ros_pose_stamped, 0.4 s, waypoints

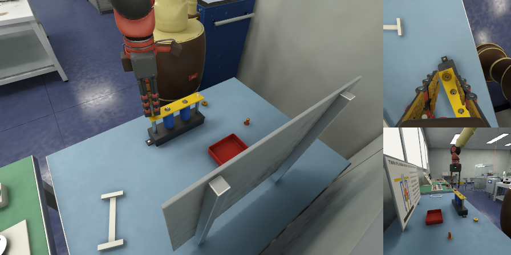R 410 -374 991, 0 0 -100, -90 43 0, 37. Camera 785 -570 1377, -46 45 -76, 67 74 4
pose: {position: {x: 0.4102, y: -0.3741, z: 0.9914}, orientation: {x: -0.535, y: 0.845, z: 0.001, w: 0.000}}
gripper: {position: 0.0369}

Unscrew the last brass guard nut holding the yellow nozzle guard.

pose: {position: {x: 0.4116, y: -0.3747, z: 0.9680}, orientation: {x: -0.536, y: 0.844, z: 0.002, w: 0.000}}
